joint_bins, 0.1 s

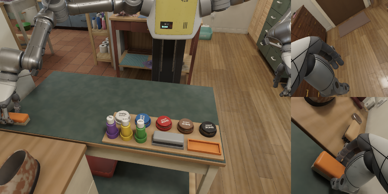R joints 48 84 -68 77 76 -31 19, 659 -691 833, 1 -12 -99, 100 -9 2, 35, tips 15 26 134, 25 77 135, 7 77 135, -11 45 61. L joints 98 96 -122 131 41 -43 85, 565 400 922, 0 0 -100, -100 -9 0, 42, tips 14 -21 134, 25 -80 135, 7 -80 135, -12 -81 131. Torso joints 650. Base. Camera 1193 -137 1376, -78 -2 -63, -2 100 0

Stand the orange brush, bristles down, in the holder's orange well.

129 129 129 129 129 126 128 50 128 128 128 128 128 128 128 128 128 128 130 127 128 128 128 128 128 128 128 105 128 128 128 128 128 128 128 128 128 128 128 128 128 128 128 128
